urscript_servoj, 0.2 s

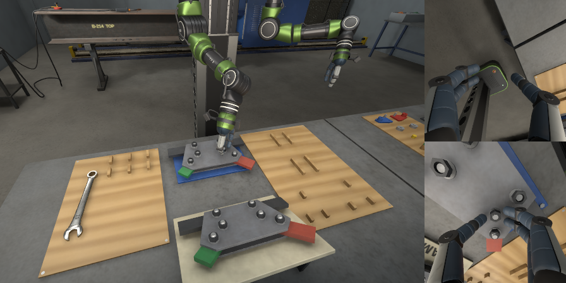R joints -12 12 69 -34 -60 -118, 571 -168 56, -3 2 -100, -78 62 3, 28, tips 0 -23 145, 12 22 146, -12 22 147. L joints 52 -6 108 40 -97 101, 349 452 164, -1 0 -100, 83 -56 0, 55, tips 0 37 146, 12 -35 146, -12 -36 146. Torso joints 843. Base. Camera 1085 -387 537, -73 25 -63, 29 96 4
servoj([-0.2073, 0.2165, 1.2041, -0.5867, -1.0426, -2.0569]) # right
rq_move(198) # right
set_thumb([0.000, -0.023, 0.145]) # right
set_index([0.012, 0.022, 0.146]) # right
set_middle([-0.012, 0.022, 0.147]) # right
servoj([0.9113, -0.0990, 1.8852, 0.7006, -1.7009, 1.7568]) # left
rq_move(144) # left
set_thumb([0.000, 0.037, 0.146]) # left
set_index([0.012, -0.035, 0.146]) # left
set_middle([-0.012, -0.036, 0.146]) # left
set_torso([0.843])
set_base([0.000, 0.000, 0.0000])

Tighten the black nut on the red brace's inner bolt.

servoj([-0.2063, 0.2132, 1.2075, -0.5847, -1.0370, -2.0590]) # right
rq_move(197) # right
set_index([0.012, 0.021, 0.146]) # right
set_middle([-0.012, 0.021, 0.146]) # right
rq_move(143) # left
set_base([0.000, 0.000, 0.0003])
